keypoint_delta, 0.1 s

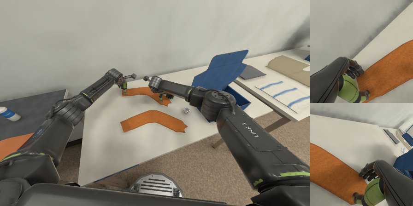R 69 527 514, 0 100 0, 71 0 71, 44, tips 15 18 124, 21 77 125, 4 78 125, -12 80 122, -27 82 109. L -225 525 602, 0 100 0, 19 0 -98, 45, tips 15 -17 124, 21 -77 125, 4 -77 126, -12 -78 122, -27 -80 109. Base. Head 5 48. Camera 1354, 0 75 67, 100 0 0

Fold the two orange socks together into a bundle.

R501510500495500497504499505t500496500i500502500m500501500r500501500l500500500 L501511499500500496498500505t500501500i500500500m500500500r500500500l500500500 B500500500
